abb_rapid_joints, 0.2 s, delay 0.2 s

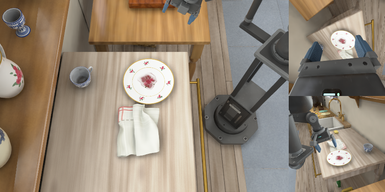R joints 42 15 93 -7 57 -66, 307 -368 253, 13 -26 -96, -44 85 -29, 94. Camera 862 46 1039, -27 -30 -92, -72 70 -2
MoveAbsJ [42.1,14.9,92.6,-7.1,56.8,-66.3], vmax, fine, tool0;
g_MoveTo 94.0;

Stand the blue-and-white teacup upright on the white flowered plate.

MoveAbsJ [41.5,22.2,87.5,-10.3,46.7,-77.3], vmax, fine, tool0;
